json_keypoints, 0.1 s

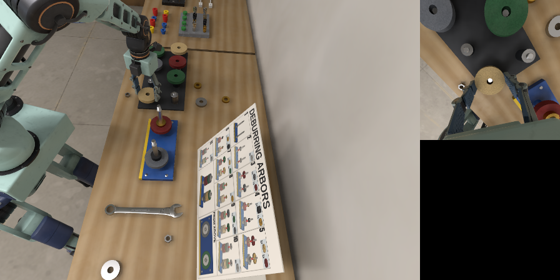R 261 402 52, 0 0 -100, 99 -14 0, 74. Base. Camera 600 -221 758, -6 56 -83, 97 23 9
{"arm": {"points": [261.3, 402.0, 171.6, 215.1, 408.7, 51.6, 307.8, 396.0, 51.6]}, "base": [0.0, 0.0, 0.000]}

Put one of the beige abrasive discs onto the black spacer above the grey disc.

{"arm": {"points": [263.5, 399.0, 212.3, 222.3, 405.3, 92.2, 305.4, 393.9, 92.3]}}
